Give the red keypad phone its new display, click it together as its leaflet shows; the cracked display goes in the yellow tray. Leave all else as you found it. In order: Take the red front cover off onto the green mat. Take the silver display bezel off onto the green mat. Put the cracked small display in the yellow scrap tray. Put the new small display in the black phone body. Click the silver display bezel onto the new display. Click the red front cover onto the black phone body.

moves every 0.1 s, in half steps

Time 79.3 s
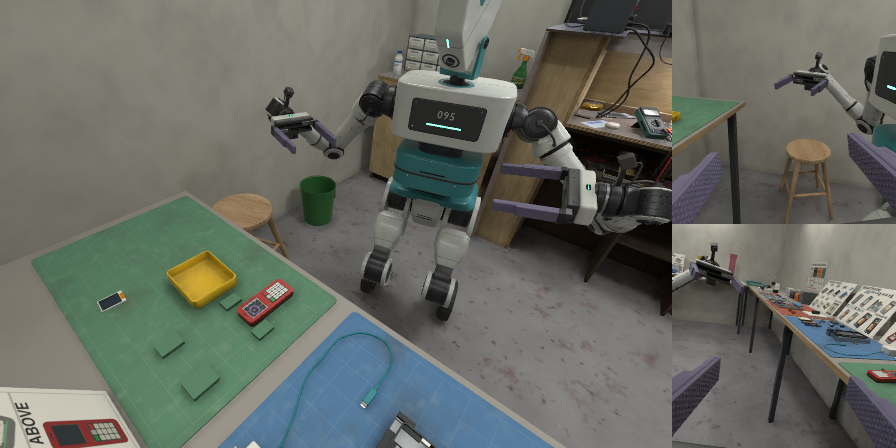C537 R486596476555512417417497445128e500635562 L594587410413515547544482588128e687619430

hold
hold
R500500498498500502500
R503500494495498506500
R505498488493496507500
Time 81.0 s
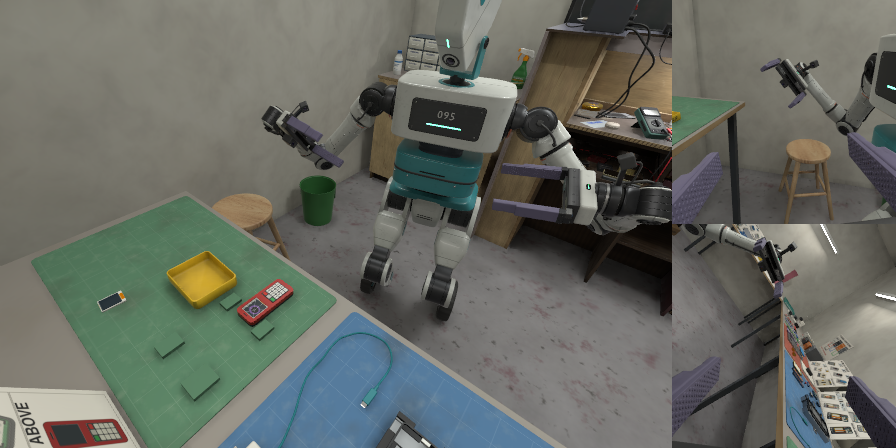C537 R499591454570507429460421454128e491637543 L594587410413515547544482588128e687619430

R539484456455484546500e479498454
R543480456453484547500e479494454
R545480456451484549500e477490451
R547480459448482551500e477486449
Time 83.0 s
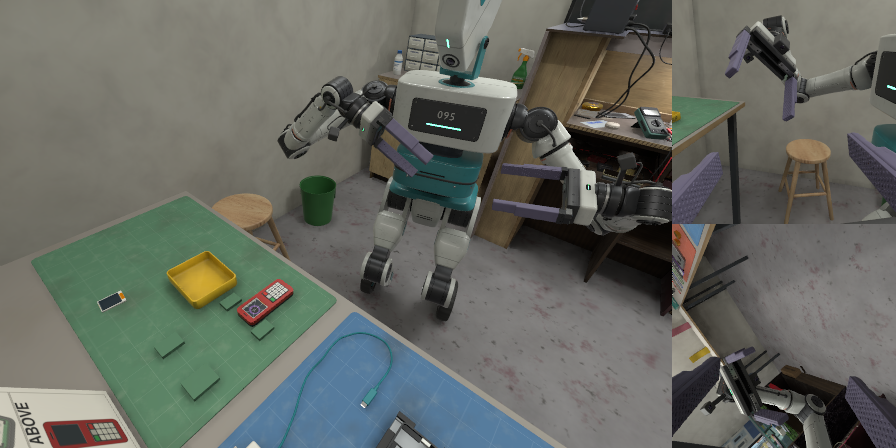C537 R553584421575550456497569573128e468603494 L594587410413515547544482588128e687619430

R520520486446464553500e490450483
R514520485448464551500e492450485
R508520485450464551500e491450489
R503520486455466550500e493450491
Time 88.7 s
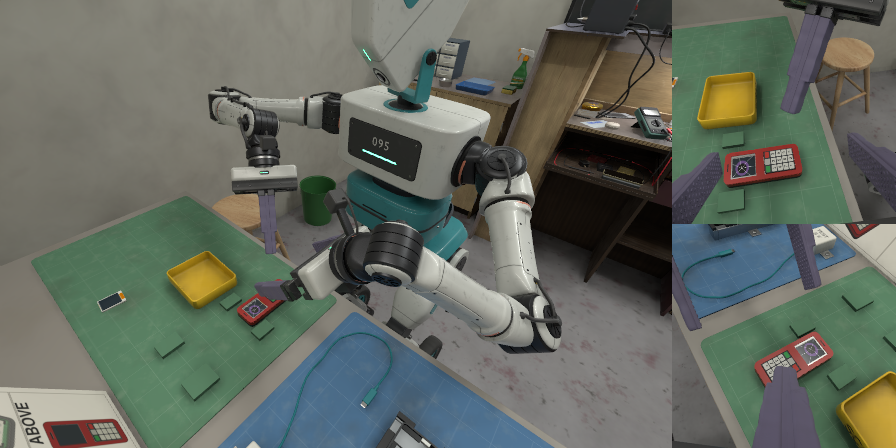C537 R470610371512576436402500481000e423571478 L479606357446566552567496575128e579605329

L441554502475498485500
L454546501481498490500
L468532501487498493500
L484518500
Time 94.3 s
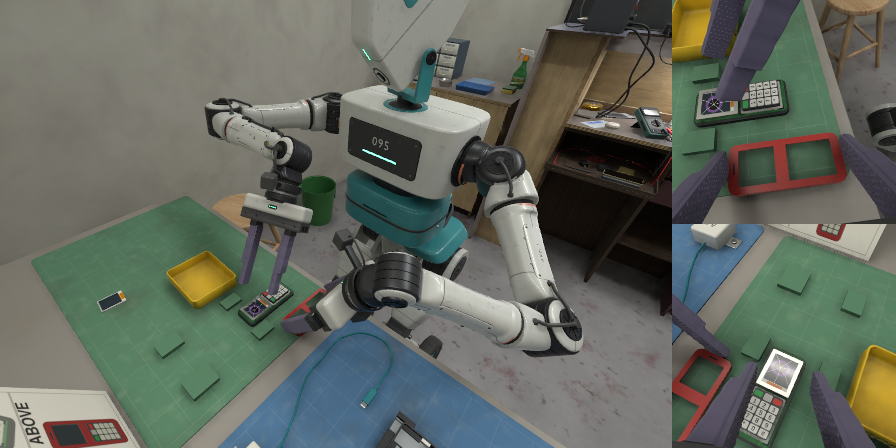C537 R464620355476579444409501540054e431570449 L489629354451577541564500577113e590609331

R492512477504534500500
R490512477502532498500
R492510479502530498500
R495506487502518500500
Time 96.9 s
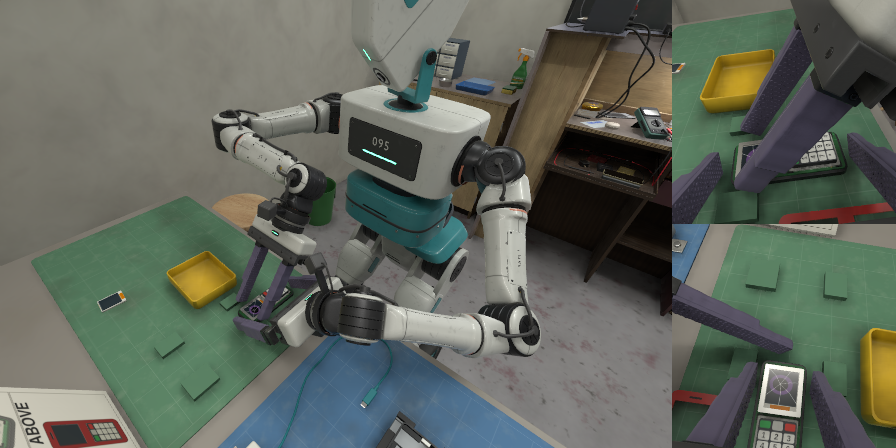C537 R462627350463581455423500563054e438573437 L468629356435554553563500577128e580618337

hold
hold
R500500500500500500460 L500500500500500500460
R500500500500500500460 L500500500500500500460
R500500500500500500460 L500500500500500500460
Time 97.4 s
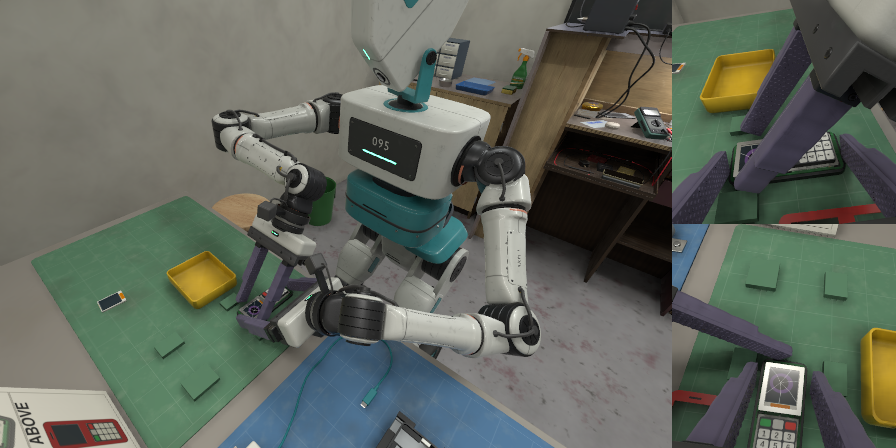C537 R462627350463581455423500563054e438573437 L468629356435555553563500577111e580618337

L500500500500500500460
R500500500500500500460 L500500500500500500490
R500500500500500500490 L500500500500500500490
R500498500500500500490 L500500500500500500490
R500494500500500500490
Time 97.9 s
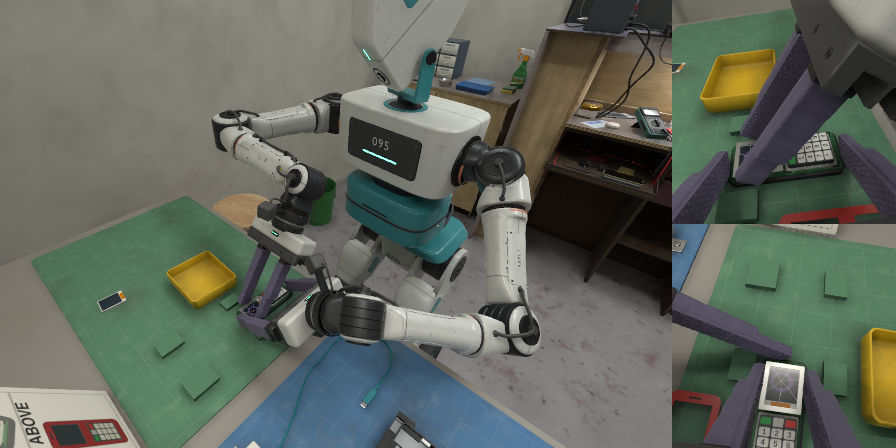C537 R462627350463581455423500563040e438573437 L468629356435554553563500577110e580618337

R500490500
R500488500
R500484500
R500484500
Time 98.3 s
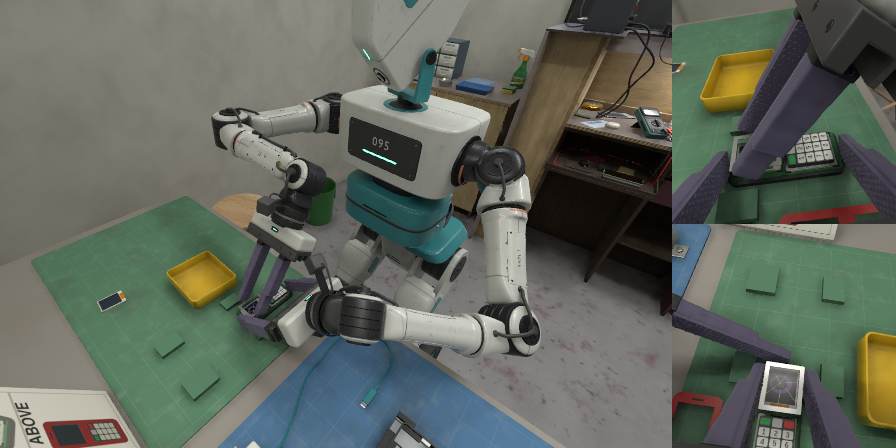C537 R462624350463581455423500563040e438572437 L468629356435555553563500577110e580618337

R500486500
hold
R500498500
hold
hold
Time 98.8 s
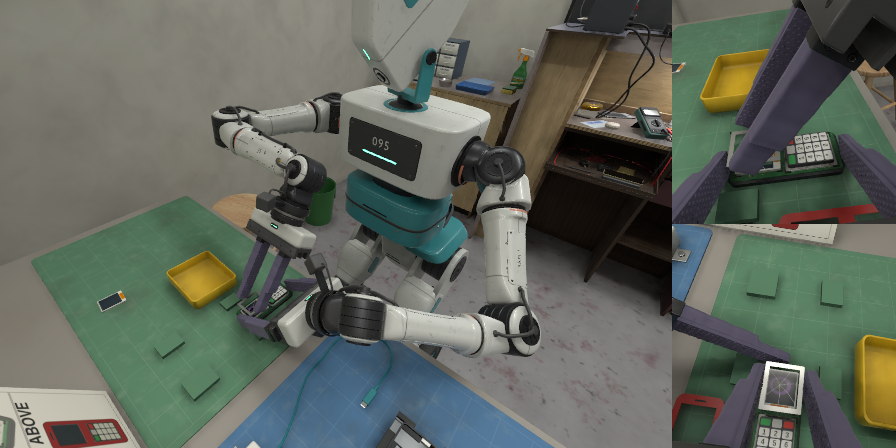C537 R462623350463581455423500563040e438571437 L468629356435555553563500577110e580618337

R500500522
R499502546e481492528
R497502570
R497504586
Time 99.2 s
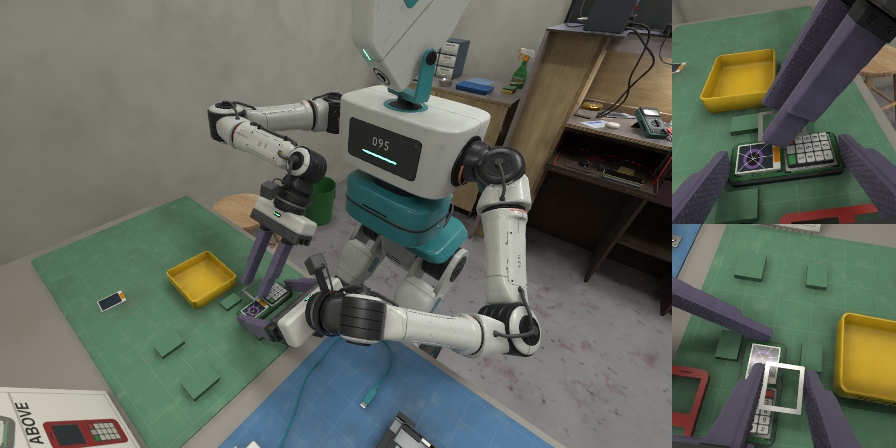C537 R462623359463581454423500563040e434570443 L468629356435555553563500577110e580618337

R497508590
R497516582
R498524556
R499528528
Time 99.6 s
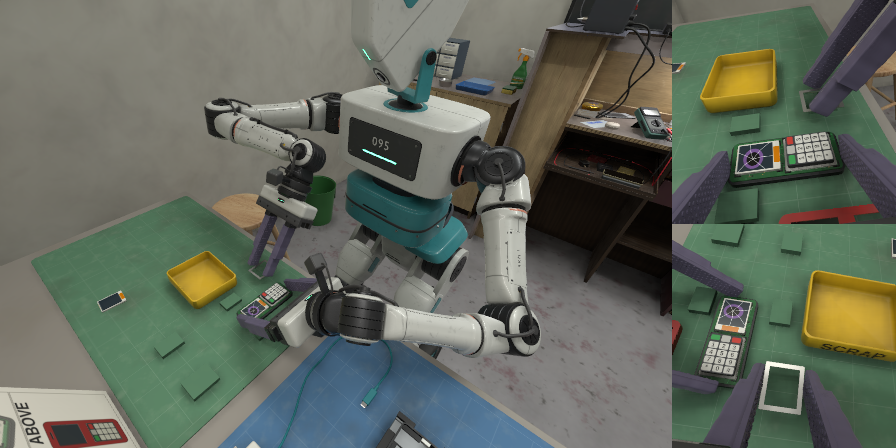C537 R461626375463581454422500563040e429571455 L468629356435555553563500578110e580618337

R499522508
R500514502
hold
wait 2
R500500500500500500514 L500500500500500500518
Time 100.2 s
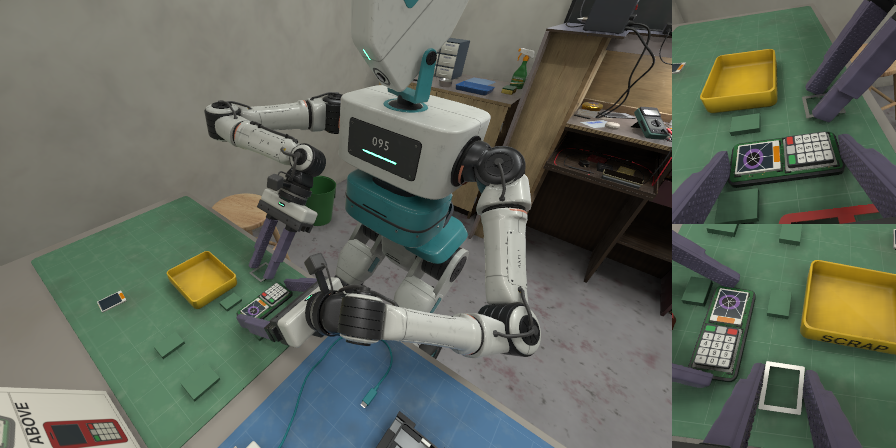C537 R461629377463581455423500563040e428573455 L468629356435555553563500577110e580618337

hold
hold
hold
hold
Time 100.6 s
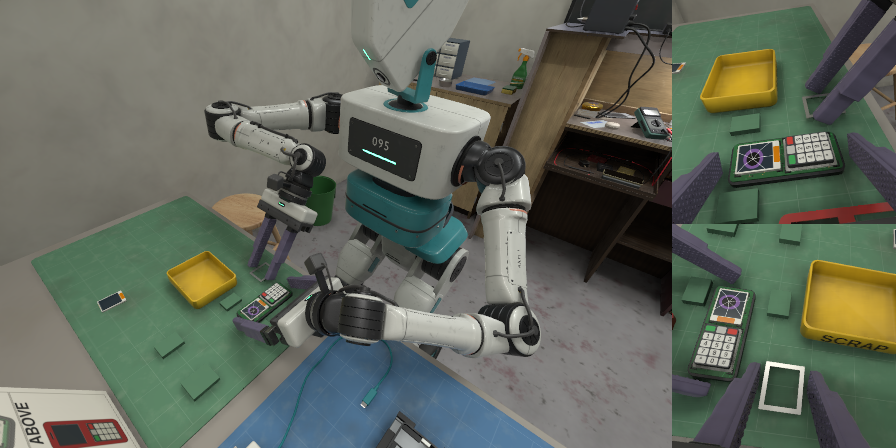C537 R461629377463581455423500563054e428573455 L468629356435555553563500577128e580618337

hold
R500492496 L504492500498500498500
R501478490 L510480499496502496500
R501470468 L531472493491502491500
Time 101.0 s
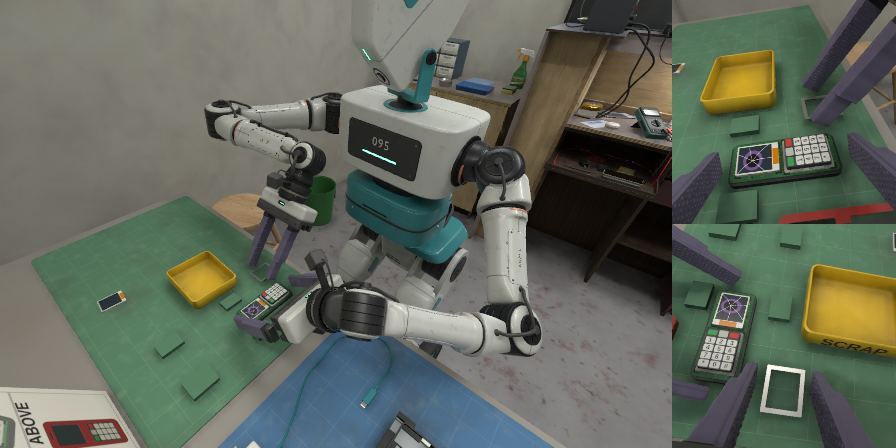C537 R461627376463581455423500563054e429572454 L469627356436556553564500577128e580617336

R502474438 L560474486488500485500e524472480
R503482416498500502500 L578482480484500480500
R504490408 L585490479482502478500
R503496418 L576494482484502480500
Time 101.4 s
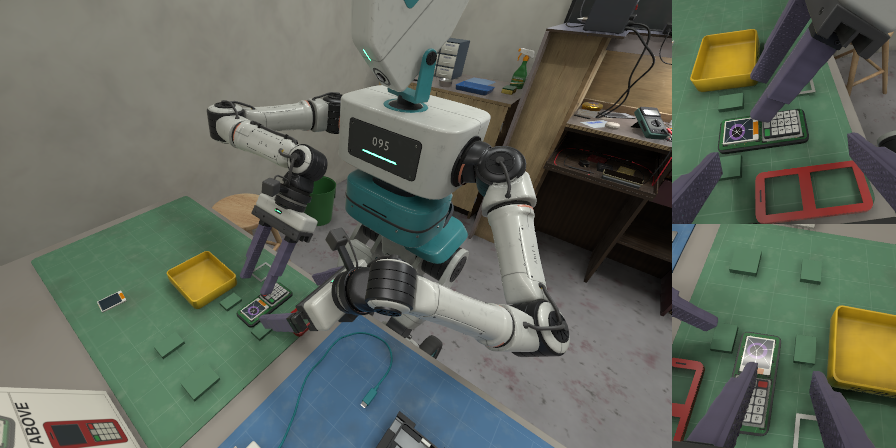C537 R462623359462581455423500564054e434570443 L484622352445570545564500577128e587610331

R501498436 L560496486490502485500
R500500460 L537498492493502491500
L516498498
R500500496 L504500500500500498500
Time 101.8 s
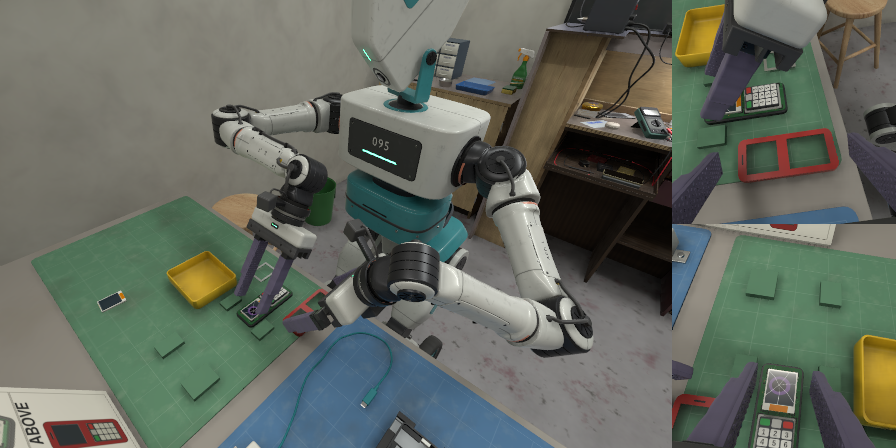C537 R462623350462581454423500564054e438570437 L493622351450576541564501577128e592606330

hold
hold
hold
hold
R502502502
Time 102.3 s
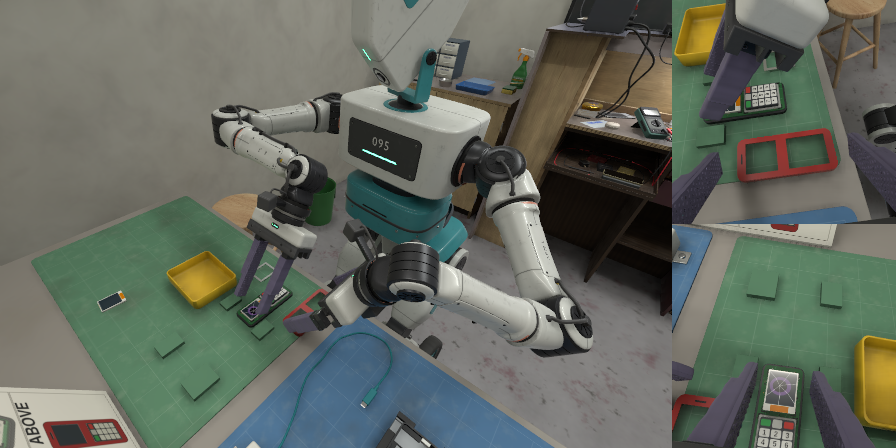C537 R462623350462580454423500564054e438570437 L493622351451577541564500577128e592606330

hold
hold
hold
R496508498500500500491
R494518495
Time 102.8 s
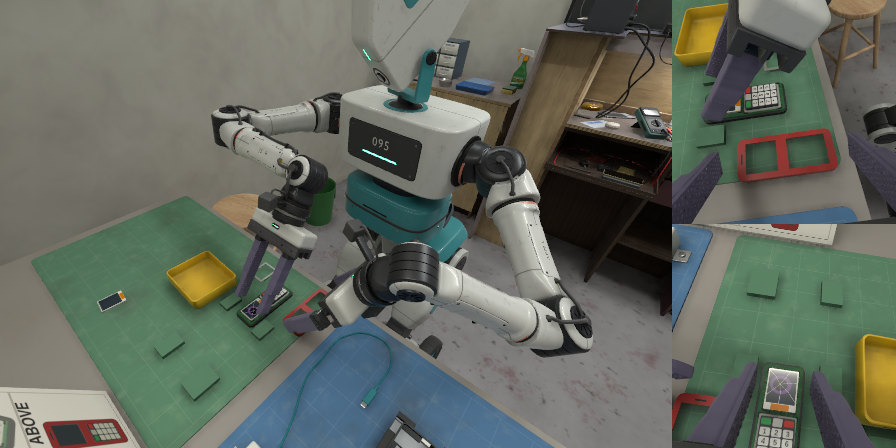C537 R462624350462580454423500564054e438570438 L493622351451577541564500577128e592606330

R496522496
R500518498
R502510500
hold
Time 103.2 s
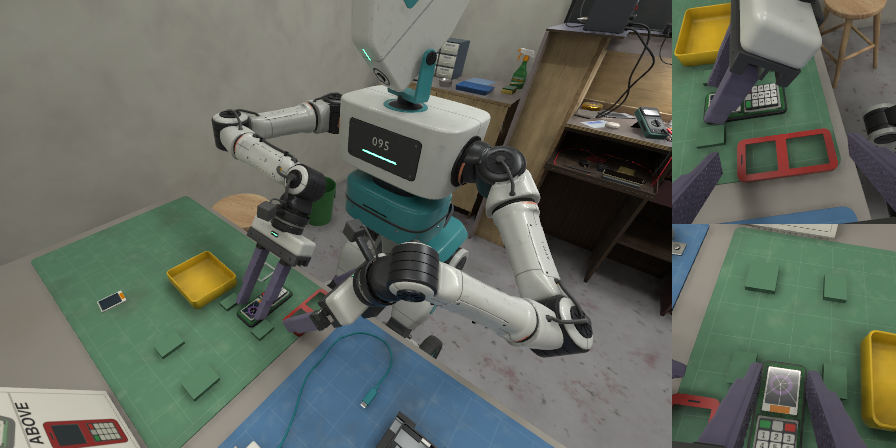C537 R462627349462580454423500564045e438572437 L493622351451577541564500577128e592606330

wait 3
R500500500500500500460
R500500500500500500460
R500500500500500500460
hold
hold
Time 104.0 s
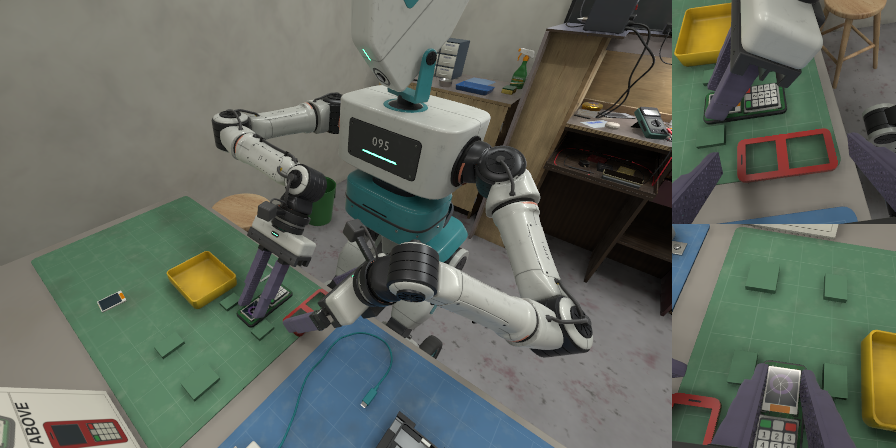C537 R462627349462580454423500563033e438572437 L493622351451577541564500577128e592606330

R500500500500500500490
R500498500500500500490
R500492500500500500490
R500482500
R500476500
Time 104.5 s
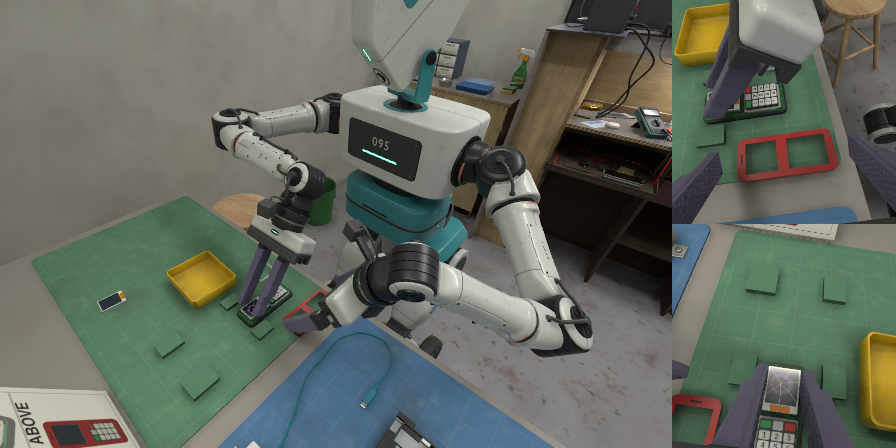C537 R462625349462580454423500563033e438571437 L493622351451577541564500577128e592606330

R500478500
hold
hold
hold
hold
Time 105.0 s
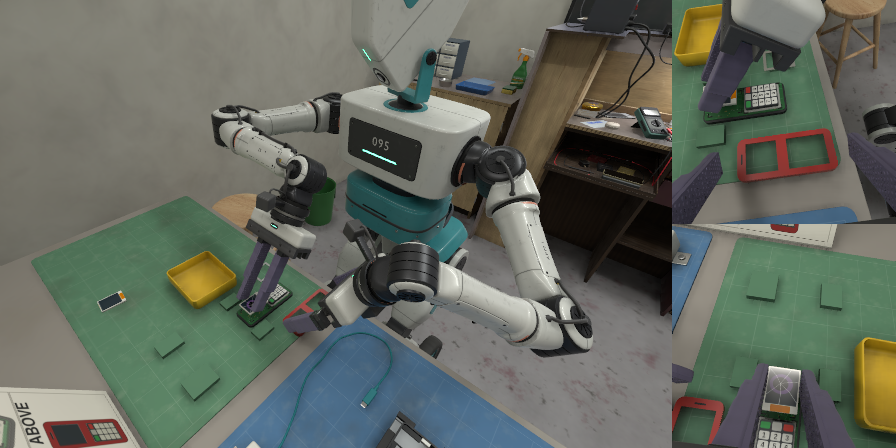C537 R462623349462580454423500563033e439570437 L493622351451577541564500577128e592606330

hold
R487490507
R474480517500498500500
R455482529500496500500
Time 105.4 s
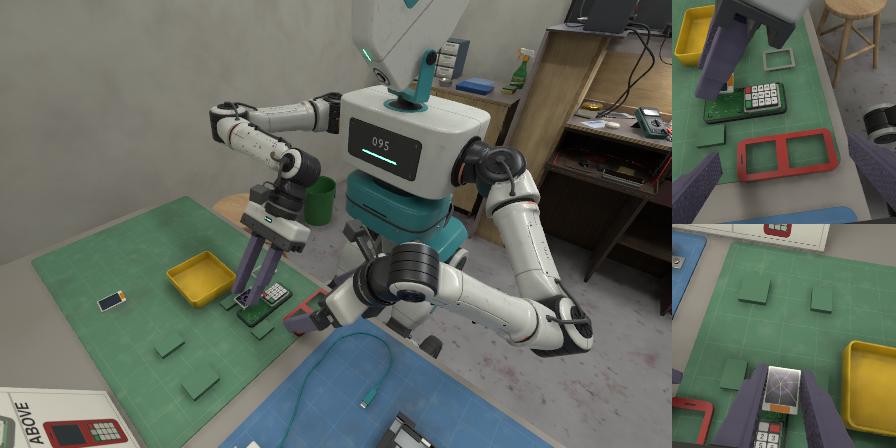C537 R458620352463580453422500563033e437569440 L493622351451576541564500577128e592606330

R438488540500496500500
R425494544500496500500
R421498548500496500500
R425500546502496500500
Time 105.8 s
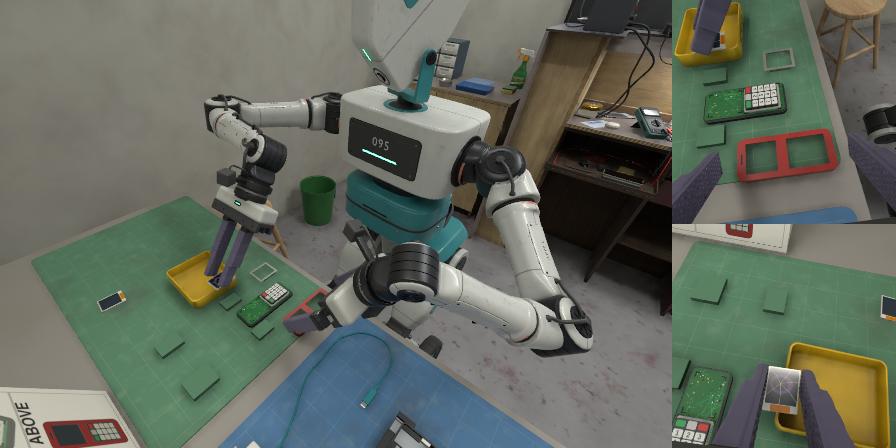C537 R441619362464580452420500560033e428570456 L493622351451576541564500577128e592606330

R433500543502496500500
R448500533500496500500
R463500522500498500500
R481500512
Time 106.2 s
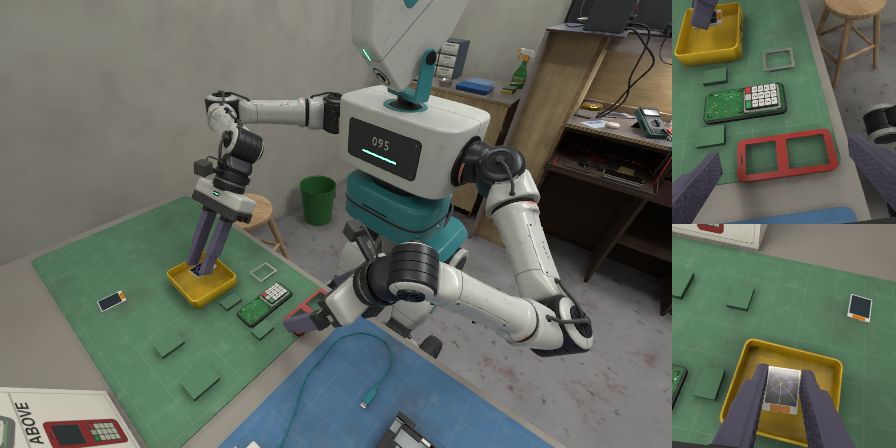C537 R431619368465580452419500558033e424571469 L493622351451576541564500577128e592606330

hold
hold
hold
R500518500e500502500
R500534500e500506500
